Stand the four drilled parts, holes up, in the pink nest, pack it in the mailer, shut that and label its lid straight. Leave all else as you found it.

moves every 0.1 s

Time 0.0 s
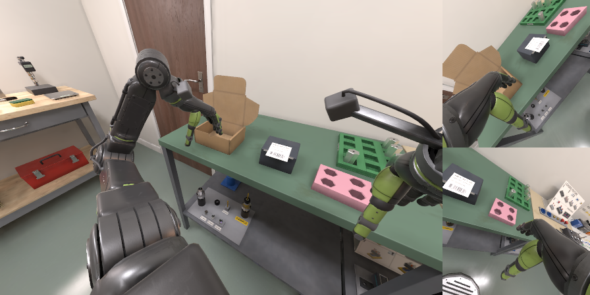C535 R561555286500600500579500562096t515488623i521606624m504606625r487607622l472604602e601526225 L486559351500600500421500439096t515512623i521394624m504394625r487393622l472396602e421569335 E552535

R501499499 L501499499
E490502
E465507
L500499499 E432513
E404518
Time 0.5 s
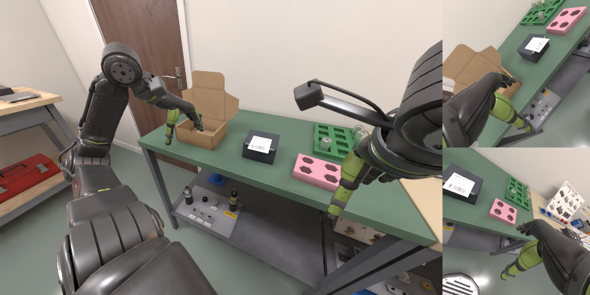C537 R551554296500600500567500574096t515488623i521606624m504606625r487607622l472604602e600526243 L465558347500600500433500426096t515512623i521394624m504394625r487393622l472396602e404569320 E542537

E391521
E399519
E425514
hold
hold
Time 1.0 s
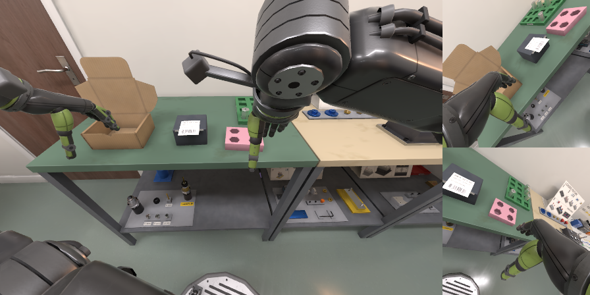C541 R518553312500600500530500595096t515488623i521606624m504606625r487607622l472604602e585524284 L419557323500600500469500405096t515512623i521394624m504394625r487393622l472396602e374567273 E518541

hold
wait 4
Rm500499500
Ri498500500m500485500r500492501l500499501
Ri496500500m500453485r500462496l502480507
Ri495500500m501446465r502438471l505448498
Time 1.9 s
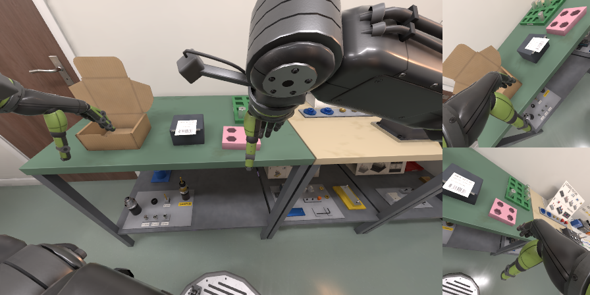C541 R517553312500600500529500596092t515488623i519605624m504584623r487592623l472598605e585524285 L418557322500600500471500404096t515512623i521394624m504394625r487393622l472396602e374567271 E517541

Rm502460454r503448450l507438471
Ri498500500m502484466r503476452l505461452
Rl502488464
Rm501499495l500501484
Rr500500498
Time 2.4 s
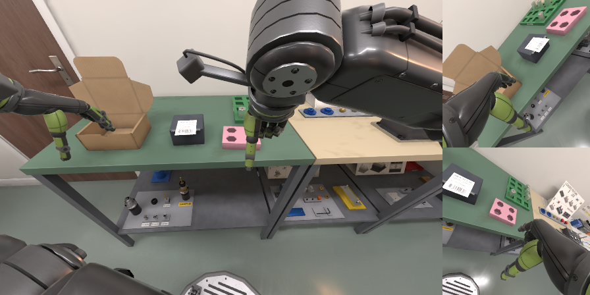C541 R517553312500600500529500596072t515488623i515605624m506544575r490540567l479539562e585524285 L418557322500600500471500404096t515512623i521394624m504394625r487393622l472396602e374567271 E517541

Rl500501497 B501500503
B505500512
B511500525
R501500501 B517500539
B523500551
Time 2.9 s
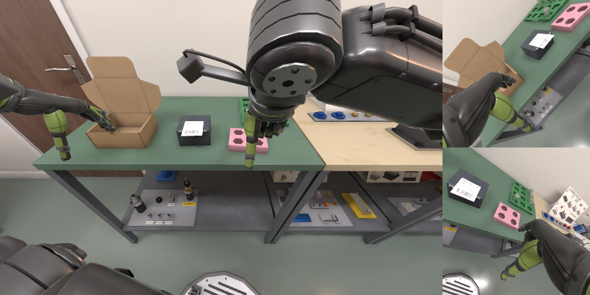C541 R517552312500600500529500596072t515488623i515606624m507544575r490540567l478540560e585524286 L418556322500600500471500404096t515512623i521394624m504394625r487393622l472396602e374567272 E517541

B527500560
B530500567
B532500572
B533500576
B533501576
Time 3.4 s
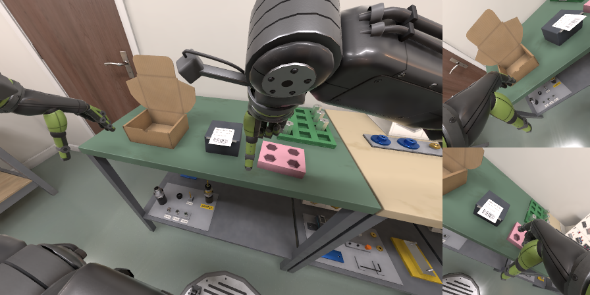C541 R517553312500600500529500596072t515488623i515606624m507544575r490540567l478540560e584524285 L418556322500600500471500404096t515512623i521394624m504394625r487393622l472396602e374567271 E517541

B532501573
B530501568
B527500561
B522500552
B517500540
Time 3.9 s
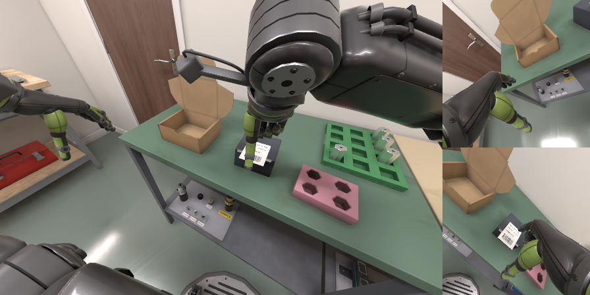C541 R517553312500600500529500596072t515488623i515606624m507544575r490540567l478540560e584524284 L418557322501600500471500404096t515512623i521394624m504394625r487393622l472396602e374567271 E517541

B512500528
B506499514
hold
hold
hold
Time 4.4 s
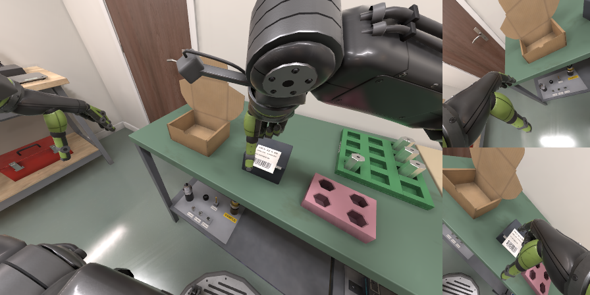C541 R517553312500600500529500596072t515488623i515606624m507544575r490540567l478540560e584524285 L418556322500600500471500404096t515512623i521394624m504394625r487393622l472396602e374567271 E517541

hold
hold
R501500500
hold
hold
R502499500t500501500i500499500
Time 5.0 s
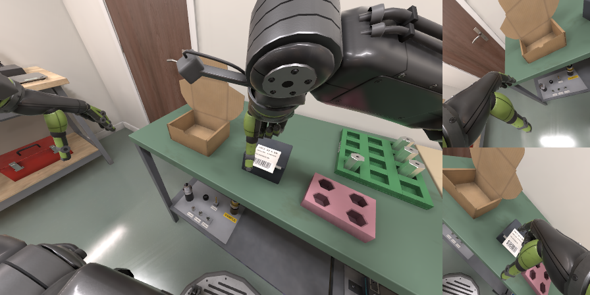C541 R517553312500600500529500596072t515488623i515605624m507544575r490540567l478540560e585524285 L418557322500600500471500404096t515512623i521394624m504394625r487393622l472396602e374567271 E517541

R508500501t500512501i500489501e508495494
R517501502500499500500t500512501i500487501e518491487
R532503504500497500500t500514501i500485501e533489476
R545504506500496500500t500513500i500486500e543492467
R552505507500496500500t500513500i500494500e545503466
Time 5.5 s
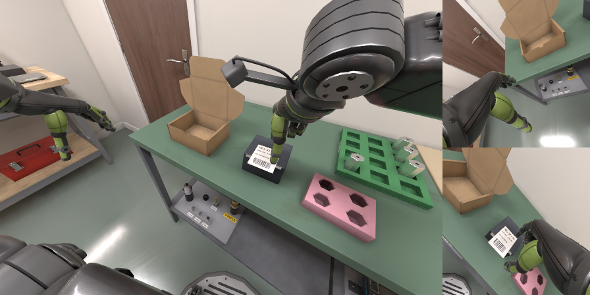C541 R532554315501600500525500597042t515507624i515584625m507544575r490540567l478540560e598520275 L418557322500600500471500404096t515512623i521394624m504394625r487393622l472396602e374567271 E517541

R553505508500497501500t500506500i500495500e542515470
R554505509500497500500t499500500i500498500
R554505509500496500500t500507500i500490500m500500498r500500498l501500499
R554505509500496500500t500502500i500498500m500500499r500500499l501500500
R554505509500496500500t501509499i501491499m500500499r500500499l500500499
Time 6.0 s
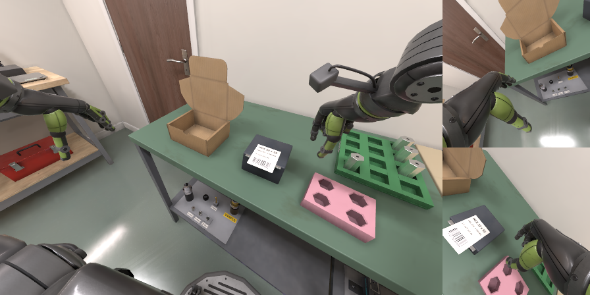C541 R561557319500600500518500598031t515515624i515578625m507544574r490540565l479540559e618531259 L417556322501600500471500404096t515512623i521394624m504394625r487393622l472396602e374567271 E517541

R553506508500496500500t500498500i500503500m500500501r500500501l500500501
R553506507500497500500
R554505507501497500500
R554505508501496500500
R552506507500496500500
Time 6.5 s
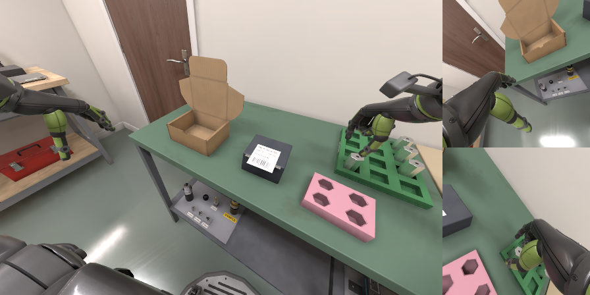C541 R589561324500600500511500599034t515513624i515580625m507544575r490540566l479540560e628541244 L417556322500600500471500404096t515512623i521394624m504394625r487393622l472396602e373567271 E517541

R547508507500497499500
R535513505501498499500
R522519503
R510518501500499500500
R502512500
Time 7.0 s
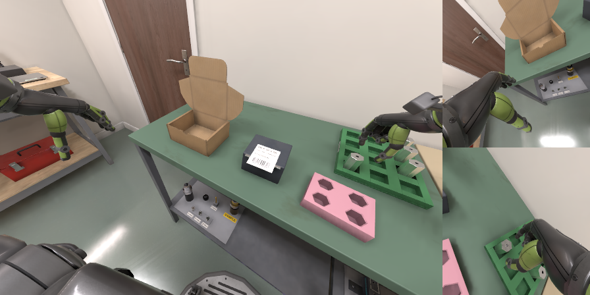C541 R603569326500600500508500600034t515513624i515580625m507544575r490540566l479540560e630547237 L417556322500600500471500404096t515512623i521394624m504394625r487393622l472396602e373567271 E517541

R500506500
hold
hold
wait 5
E492500
E468500
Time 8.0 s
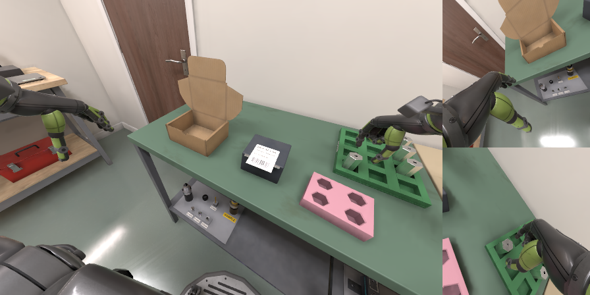C541 R601570328500600500506500600034t515513624i515580625m507544575r490540566l479540560e630547239 L416556320500600500472500404096t515512623i521394624m504394625r487393622l472396602e373567269 E516541

E438500
E416500
E413500
E434500
R501499500
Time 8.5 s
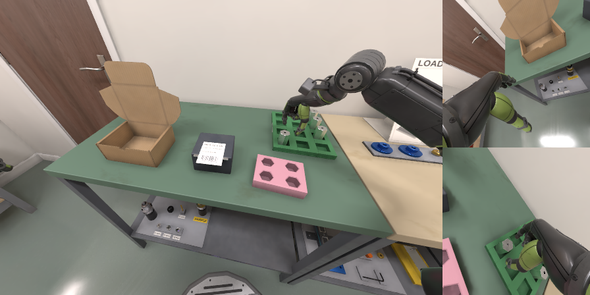C541 R557570358500600500468500595034t515513624i515580625m507544575r490540566l479540560e617547288 L388556282500600500510500401096t515512623i521394624m504394625r487393622l472396602e367567219 E494541

hold
hold
hold
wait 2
R500500500
R499503500500501500500
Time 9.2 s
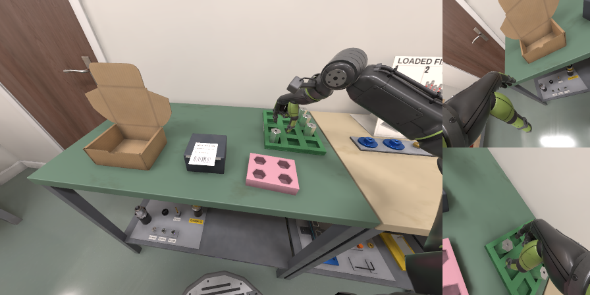C541 R552570360500600500465500594034t515513624i515580625m507544575r490540566l479540560e615547291 L386556278500600500514500401096t515512623i521394624m504394625r487393622l472396602e368567214 E492541

R497506501
R495511503500501500500
R494515504
R496517503
R499516501
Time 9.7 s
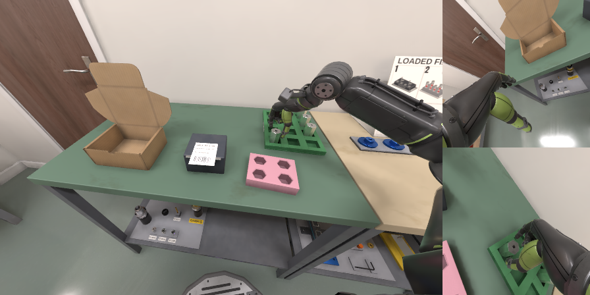C541 R550577362500600500467500594034t515513624i515580625m507544575r490540566l479540560e615550292 L386556278500600500514500401096t515512623i521394624m504394625r487393622l472396602e368567214 E492541

R500512500
R501507500
R501503500500501500500e502499498
Re501498499
hold
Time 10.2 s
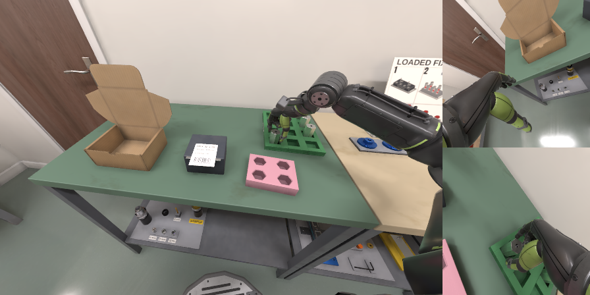C541 R550581362500600500467500594034t515513624i515580625m507544575r490540566l479540560e615551292 L386557278500600500514500401096t515512623i521394624m504394625r487393622l472396602e368568214 E492541

Rt500506500i499495500
hold
Ri500495500
Rt500504500i500495500
Rt500504500i500495500
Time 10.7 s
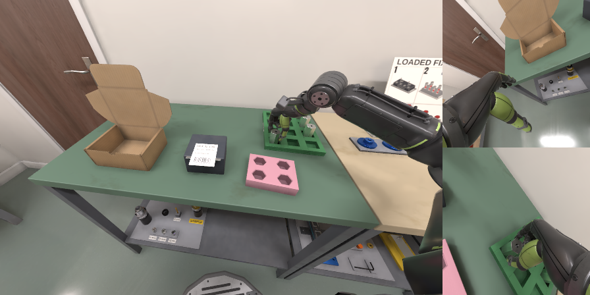C541 R550581362500600500467500595024t515520625i515573625m507544575r490540566l479540560e615551292 L386557278500600500514500401096t515512623i521394624m504394625r487393622l472396602e368568214 E492541

Rt500504500i500495500
Rt500504500i500495500
Rt500504500i500495500
Rt500505500i500500499
Rt500501500i500498500
Rt501511497i502488497m500500498r500500498l500500499
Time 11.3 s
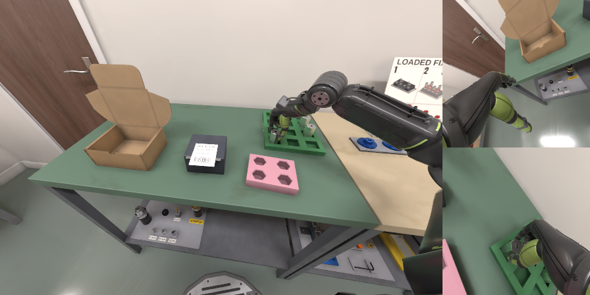C541 R550581362500600500467500595017t515525625i515569625m507544574r490540566l479540560e615551292 L386557278500600500514500401096t515512623i521394624m504394625r487393622l472396602e368568214 E492541

Rt502521493i504476493m500500497r500500497l500500497
Rt503529489i505470488m500500497
Ri504471489m500500497r500500497l501500497
Rm500500497r500500497
Rt502528490m500500497r500500497l501501498
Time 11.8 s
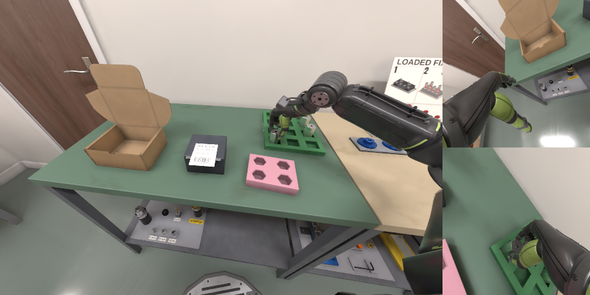C541 R550581362500600500467500595014t516527624i515567625m507544569r490540562l479540556e615551292 L386557278500600500514500401096t515512623i521394624m504394625r487393622l472396602e368568214 E492541

Rm500500497r500500497l500500498
R500498500
R500493500m500500497r500500497l500500498
R500484500
R501471499m500500497r499501498l500501498
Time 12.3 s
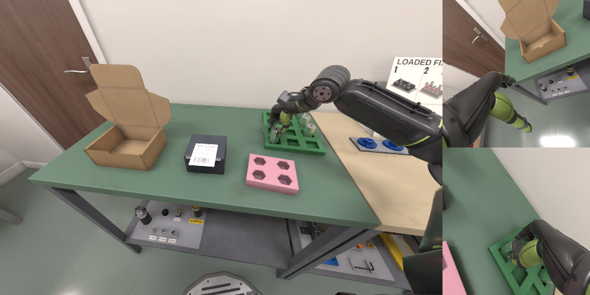C541 R550576362500600500467500595014t515526624i515567625m507544565r491540558l479540553e615550292 L386557278500600500514500401096t515512623i521394624m504394625r487393622l472396602e368568214 E492541

R500461498500499500500
R494462490500495500500
R487470481500492500500m500501499r500502499l500501499e498488500
R480481470500487500500e501491497
R475490461500483500500e502494496
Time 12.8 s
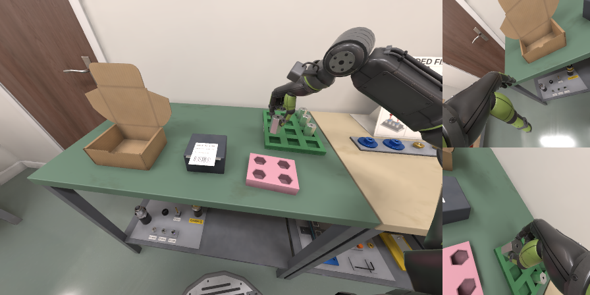C541 R544561352500600500453500588014t515526624i515567625m507545563r490542556l478542551e613544293 L386557278500600500514500401096t515512623i521394624m504394625r487393622l472396602e368567214 E492541

R473494456500481500500
R473497457499481500500
R476500462499483500500
R480506469499486500500
R487515481500491501500
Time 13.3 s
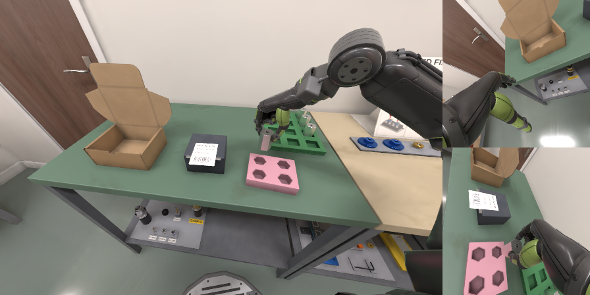C541 R531562332501600500429500571015t515526624i515567625m507545563r490542556l478542551e614543293 L386557278500600500514500401096t515512623i521394624m504394625r487393622l472396602e368567214 E492541

R495522492500496501500
R500521498
R500514500
R500507500
hold
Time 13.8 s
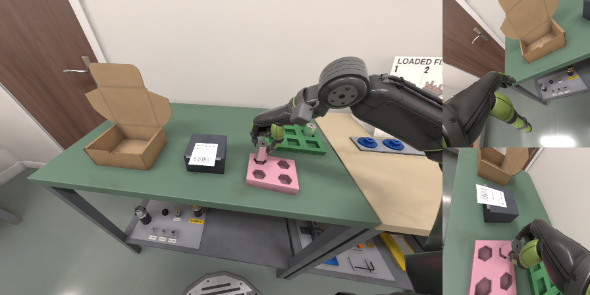C541 R530570331500600500428500569015t515526624i515567625m507545563r490542556l478542551e615547291 L386557278500600500514500401096t515512623i521394624m504394625r487393622l472396602e368567214 E492541

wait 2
R502500501
R502502501
R503504501
R502505500
R501505500
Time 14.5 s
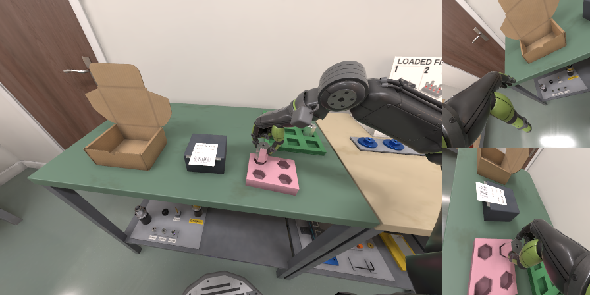C541 R531572331500600500428500569015t515526624i515567625m507545563r490542556l478542551e616548291 L386557278500600500514500401096t515512623i521394624m504394625r487393622l472396602e368567214 E492541

R501505500
R501505500
R501505500
R501505500
R501505500
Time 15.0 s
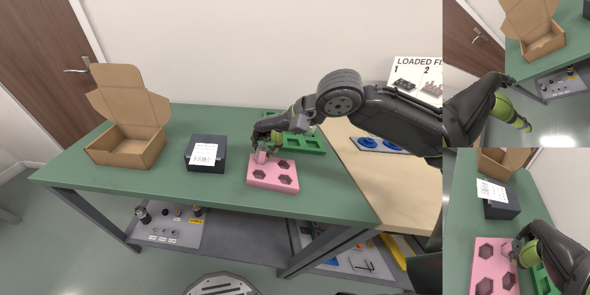C541 R531575331500600500428500569015t515526624i515567625m507545563r490542556l478542551e617549290 L386557278500600500514500401096t515512623i521394624m504394625r487393622l472396602e368567214 E492541

R501505500
R500504500
R500504500
R501505500
R501505500
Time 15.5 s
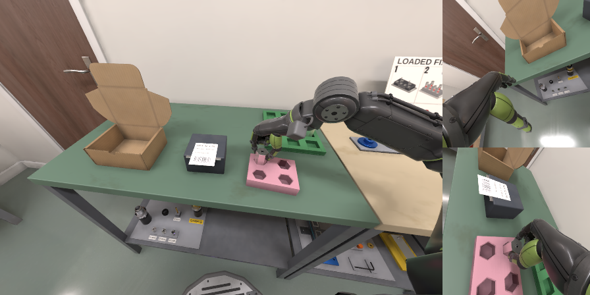C541 R531578331500600500428500569015t515526624i515567625m507545563r490542556l478542551e617550289 L386557278500600500514500401096t515512623i521394624m504394625r487393622l472396602e368567214 E492541

R501505500
R500505500
R500504500
R500502500
R501501500
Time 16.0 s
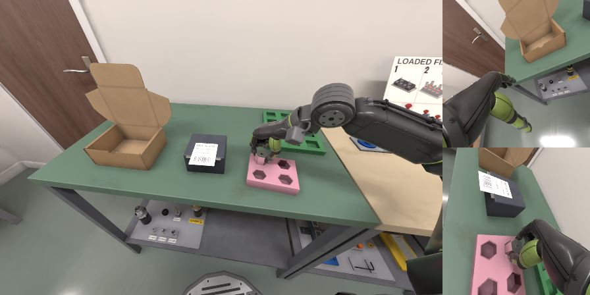C541 R531580331500600501428499569015t515526624i515567625m507545563r490542556l478542551e617551289 L386557278500600500514500401096t515512623i521394624m504394625r487393622l472396602e368567214 E492541

hold
hold
Rt503521494i504478493
Rt501507498i501492498
Rt500499500i500501500
Rt500497500i499503500
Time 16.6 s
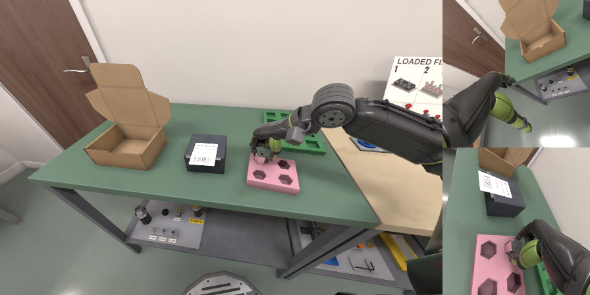C541 R531580331500600501428499569017t515525624i515568625m507545563r490542556l478542551e618551289 L386557278500600500514500401096t515512623i521394624m504394625r487393622l472396602e368567214 E492541

Rt500496500i500505500
Rt500491500i500509500m500499505r500500503l501498502
Rt500493500i500506500m500499506r500499504l501497503
Rt500496500m499500506r500498507l500499504
Rm499500506l500499503
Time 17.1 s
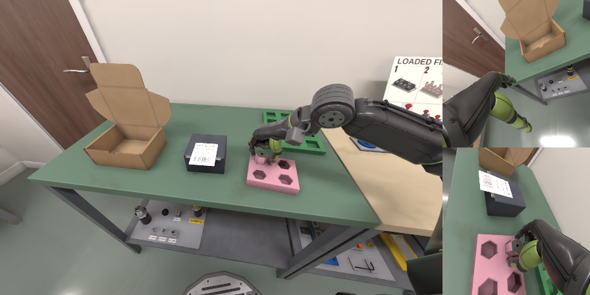C541 R531580331500600500428500569029t515517624i515577625m507544569r490541561l479539554e618552289 L386557278500600500514500401096t515512623i521394624m504394625r487393622l472396602e368567214 E492541

R500494501t500501500r500500503
R500486501m500499503r500500502l500500502
R501474501m500500502r500500502l500500502
R503466502t500496500i500503500e495485504
R510468507500502500500r500500501l501500502e497486501
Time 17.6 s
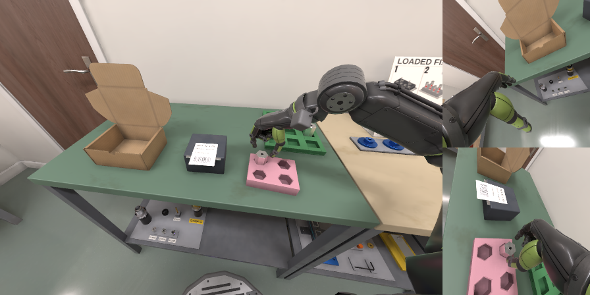C541 R531571331500600501428500569029t515517624i515577625m506544574r490540565l478539558e616548290 L386557278500600500514500401096t515512623i521394624m504394625r487393622l472396602e368567214 E492541

R520475514500506500500i500503500e502492496
R532486523500509500500e506498491
R541494529500512500500l500500501e508500488
R545498532500513500500
R546498533500513500500
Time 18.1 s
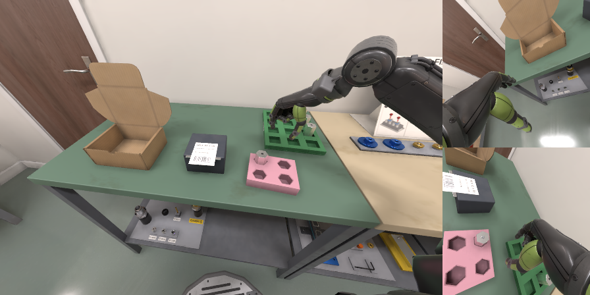C541 R548563344500600500441500581034t515513624i515580625m506544574r490540566l479539559e619546286 L386556278500600500514500401096t515512623i521394624m504394625r487393622l472396602e368567214 E492541

R545499532500513500500
R544498531500513500500
R544498532500513500500
R544498532500513499500
R543499531501513499500
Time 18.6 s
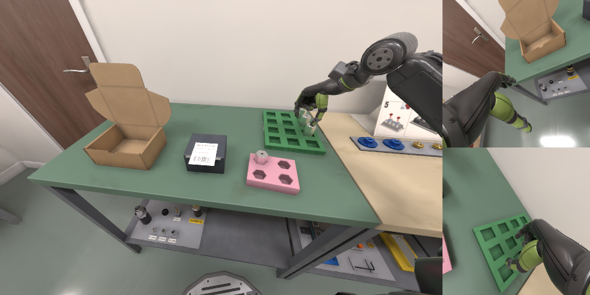C541 R572562361500600499462500593034t515513624i515580625m506544574r490540566l479539560e620547284 L386556278500600500514500401096t515512623i521394624m504394625r487393622l472396602e367567214 E492541

R539501529501512499500
R529508522500509500500
R518515513500505500500e501501499
R508516506
R502512501
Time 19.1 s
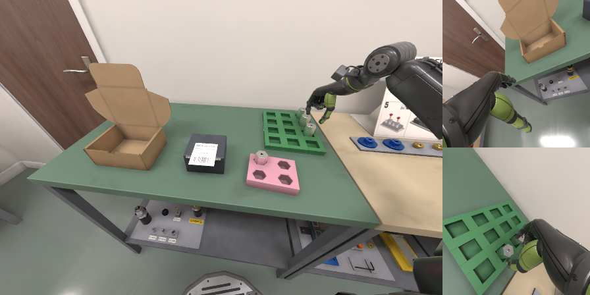C541 R586568371499600499475501597034t515513624i515580625m506544574r490540566l479539560e620548285 L386557278500600500514500401096t515512623i521394624m504394625r487393622l472396602e367567214 E492541

R499507499
hold
R500499500
hold
R500500500
R501503501
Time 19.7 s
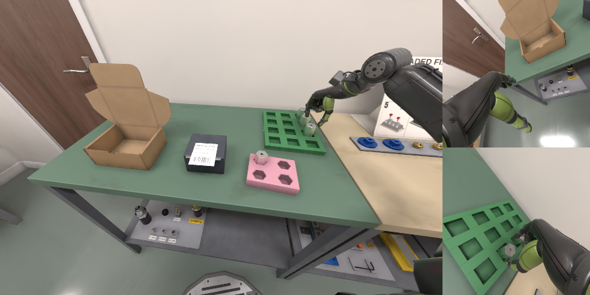C541 R586570371500600500475500597034t515513624i515580625m506544574r490540566l479539560e620549284 L386557278500600500514500401096t515512623i521394624m504394625r487393622l472396602e367567214 E492541

R501507501
R502512501501499500500
R502516501
R502517501500499500500
R500516501
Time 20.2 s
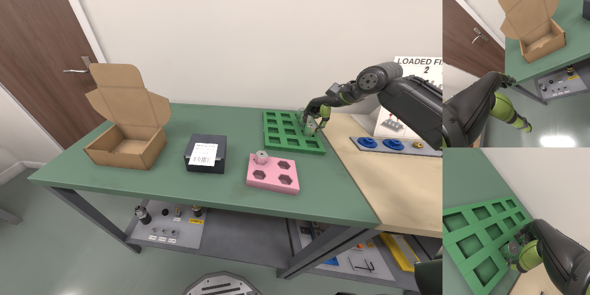C541 R586578372500600500474500596034t515513624i515580625m506544574r490540566l479539560e621551283 L386557278500600500514500401096t515512623i521394624m504394625r487393622l472396602e367567214 E492541

R500512501
R500507500
hold
R500500500
Rt500505500i500495500
hold
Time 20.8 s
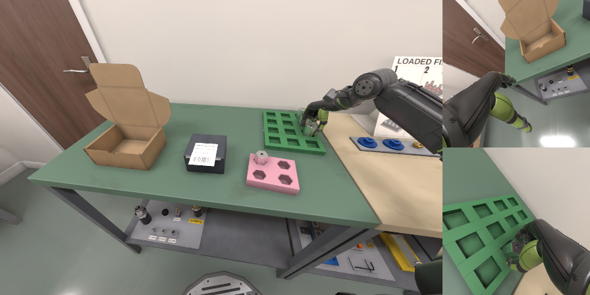C541 R586580372500600500474500596032t515514624i515579625m506544574r490540566l479539560e622553282 L386557278500600500514500401096t515512623i521394624m504394625r487393622l472396602e367567214 E492541

Rt500505500i500495500
Rt500504500i500495500
Rt500503500i500495500
Rt500503500i500495500
Rt500503500i500495500
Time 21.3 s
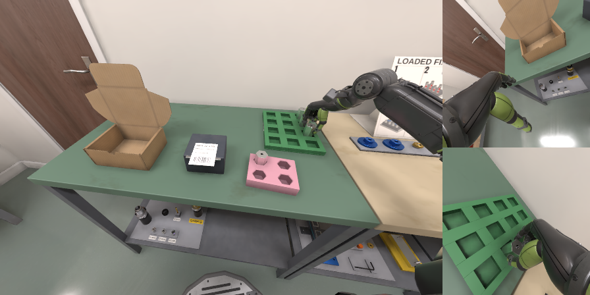C541 R586580372500600500474500596022t515521624i515571625m506544574r490540566l479539560e622553282 L386557278500600500514500401096t515512623i521394624m504394625r487393622l472396602e367567214 E492541

Rt500504500i500495500
Ri500495500
Rt500499500i500495500
Rt500505499i500494498
Rt501517496i502484495m500500497r500500498l500500498
Rt502528492i504475491r500500497l501500497
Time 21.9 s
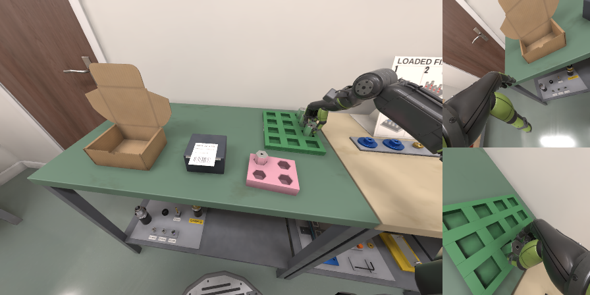C541 R586580372500600500474500596017t515523624i515565625m506544574r490540565l479539559e622553282 L386557278500600500514500401096t515512623i521394624m504394625r487393622l472396602e367567214 E492541

Rt502530490i504473489m500500497
Rt503530490i504472489m500500497r500500497l501501497
Rm500500497r500500497
Rm500500497l500500498
Rm500500497r500500497l500500498
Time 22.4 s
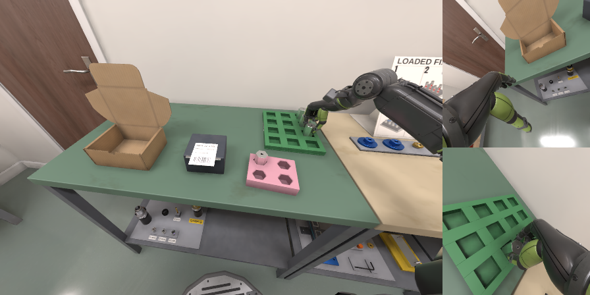C541 R586580372500600500474500596015t515525624i515565625m506544568r490540561l479540555e622553282 L386557278500600500514500401096t515512623i521394624m504394625r487393622l472396602e367567214 E492541

hold
R500498500m500500497r500501497l500501498
R500493500
R500485500i505472488m500500497l500501498
R500473499m500501498r499501499
